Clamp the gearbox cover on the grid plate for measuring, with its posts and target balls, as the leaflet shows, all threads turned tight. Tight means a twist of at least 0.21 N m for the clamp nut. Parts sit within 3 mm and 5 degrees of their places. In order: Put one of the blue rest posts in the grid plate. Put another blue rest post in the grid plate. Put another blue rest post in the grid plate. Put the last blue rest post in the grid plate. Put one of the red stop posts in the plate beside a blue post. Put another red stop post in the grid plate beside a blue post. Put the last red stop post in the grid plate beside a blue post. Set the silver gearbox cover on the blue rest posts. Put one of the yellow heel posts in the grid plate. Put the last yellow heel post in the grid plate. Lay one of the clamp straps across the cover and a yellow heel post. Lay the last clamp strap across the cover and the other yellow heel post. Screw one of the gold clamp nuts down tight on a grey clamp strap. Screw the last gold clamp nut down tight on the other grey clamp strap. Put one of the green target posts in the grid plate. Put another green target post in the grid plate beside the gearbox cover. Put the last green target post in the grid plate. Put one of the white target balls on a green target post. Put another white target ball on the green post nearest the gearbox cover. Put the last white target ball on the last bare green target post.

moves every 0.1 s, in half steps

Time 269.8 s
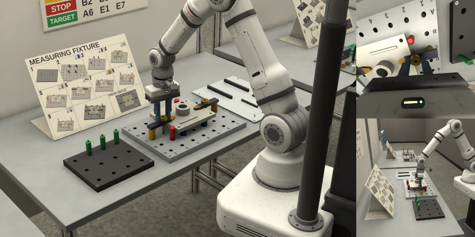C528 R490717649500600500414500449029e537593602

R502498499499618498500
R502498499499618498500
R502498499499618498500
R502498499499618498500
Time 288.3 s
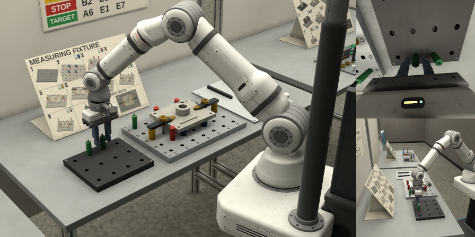C528 R440726626500600500424500435033e507612594

hold
hold
hold
hold
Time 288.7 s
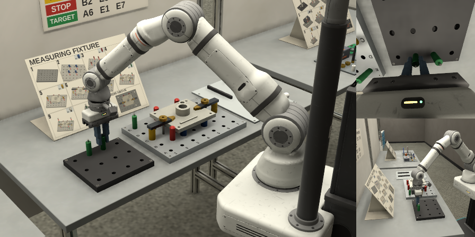C528 R440726626500600500424500435017e507612594

hold
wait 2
R500474500
R504446501
R519426506
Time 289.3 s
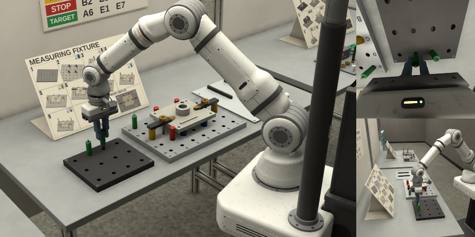C528 R440720626500600500424500435017e509609593

R540424514
R569432524
R590442531
R605458537500500500500
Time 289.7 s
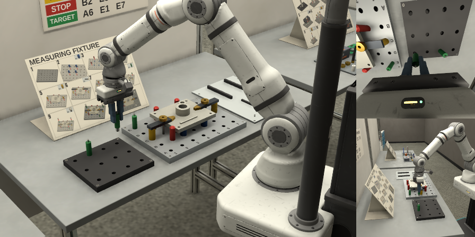C528 R455707631500600500424500435017e521599592

R610468540
R612478539
R614482539
R614488540
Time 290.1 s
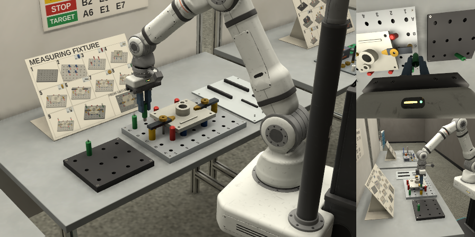C528 R478702639499600500424499435017e535590593

R614492540
R614496540
R614500540
R614504540
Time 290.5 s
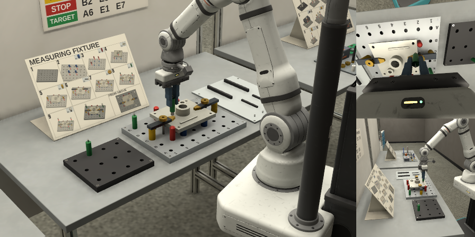C528 R501702648499600500424499435017e548585593

R614508540
R614514540
R612520539
R610528540
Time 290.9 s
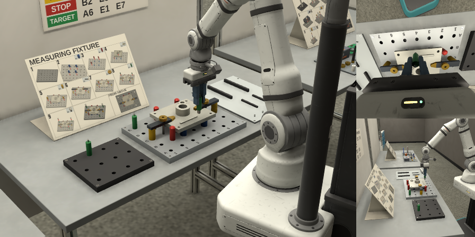C528 R524705656499600500424499435017e557584595

R605536539
R595546534
R579552529
R550554519
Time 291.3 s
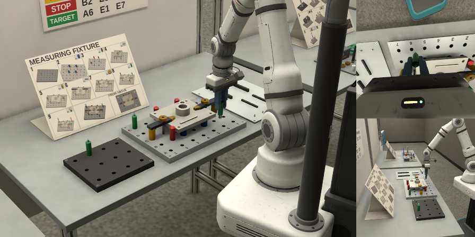C528 R542714662500600500424500435017e562586603

R527550512
R509532503
hold
R500500500
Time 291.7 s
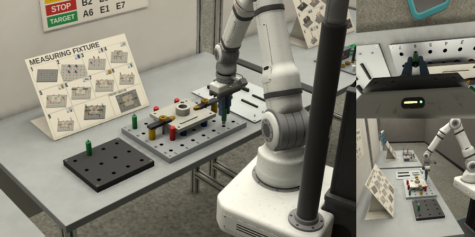C528 R544720663500600500424500435017e562588608

hold
hold
R500504500
R499510498
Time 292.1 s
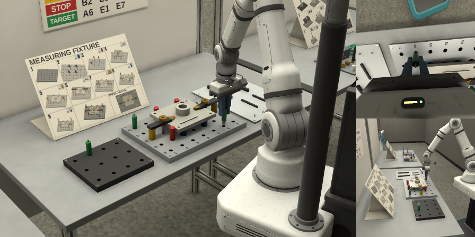C528 R544721663500600500424500435017e561588608

R500516500
R500518500
R500522500
R500524500
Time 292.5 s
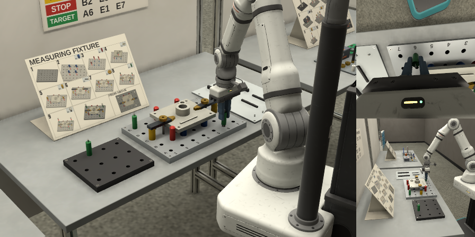C528 R544725663500600500424500435017e561590611

R500516500
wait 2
R500502500
hold
R500502500500500500513
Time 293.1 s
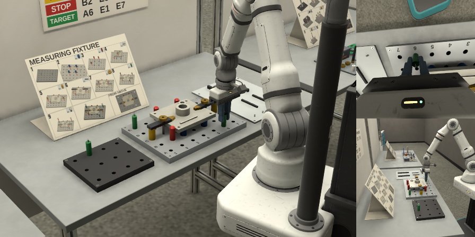C528 R544726663500600500424500435017e560591612

hold
hold
hold
hold
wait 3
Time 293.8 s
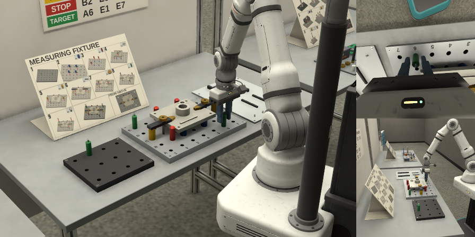C528 R544726663500600500424500435030e560591613

R500460500
R497422499500500500503
R487406494
R470416487
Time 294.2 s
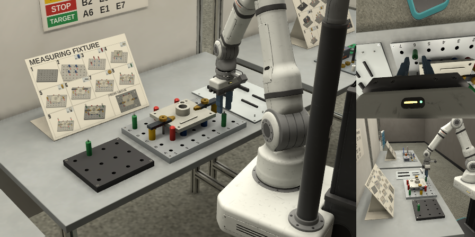C528 R543714662500600500424500435033e562586604

R440430478
R415444467
R400462459
R394474459
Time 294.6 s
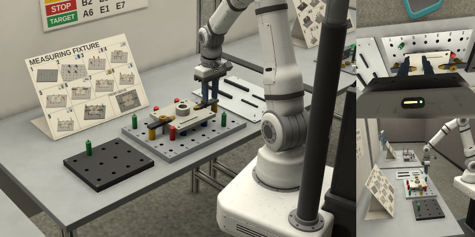C528 R528702656501600500424501435033e560582594

R391486458
R391492456
R391498456
R389502456
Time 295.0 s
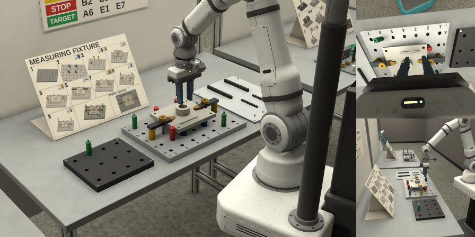C528 R506700647501600500424501435033e552583591

R389508456
R389510456
R391512458
R391514458
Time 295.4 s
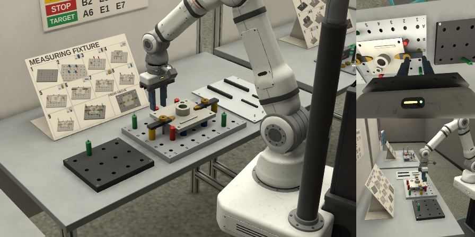C528 R484701639501600500424501435033e541587591

R391516458
R391518456
R391520456
R391522458
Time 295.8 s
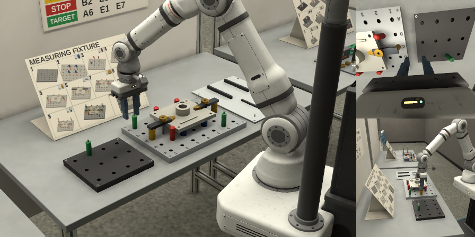C528 R461705630501600500424501435033e527593590

R391524458
R394524459
R403526460
R415526465
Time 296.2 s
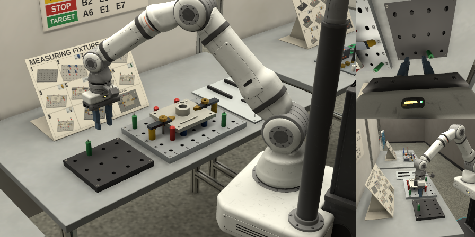C528 R440709621500600500424500435033e513603589

R432526474
R451522480
R473514490
hold
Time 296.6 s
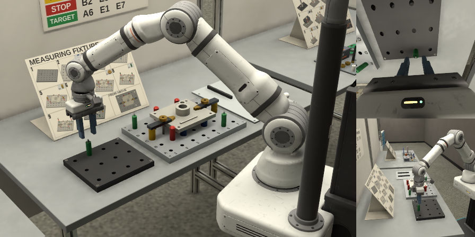C528 R429714617500600500424500435033e505610588

hold
hold
R501516502
R501532502
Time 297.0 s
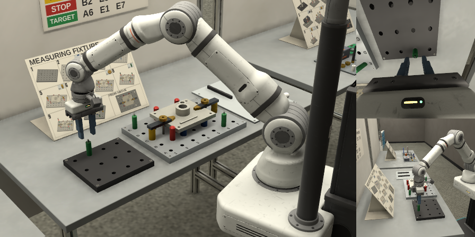C528 R429714617500600500424500435033e505611588

R501542502
R500540500
R502540499
R500538500
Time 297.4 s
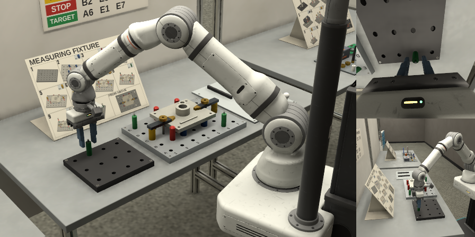C528 R429723617500600500424500435033e502614589

R500524500
hold
hold
R500498500500500500467
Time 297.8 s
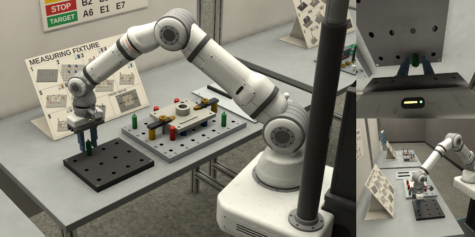C528 R429726617500600500424500435033e501616590

R500500500
hold
hold
hold
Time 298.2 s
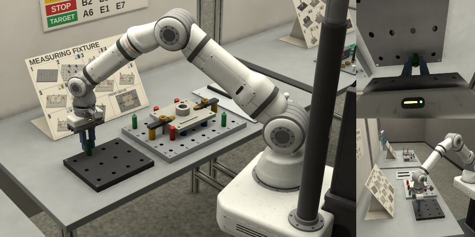C528 R429726617500600500424500435017e501616590

hold
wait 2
R500460500
R503424501
R515408514
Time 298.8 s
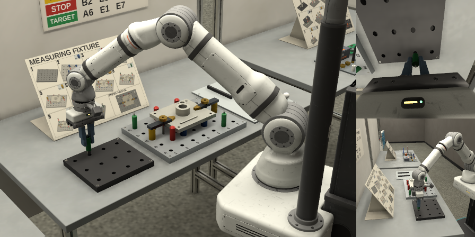C528 R429719617500600500424500435017e504612589

R531422530
R550438551
R566450567
R577462576
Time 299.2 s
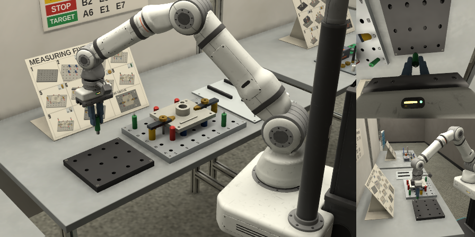C528 R438706626500600500424500435017e513604591

R579472579
R581480581
R581484581
R583488580
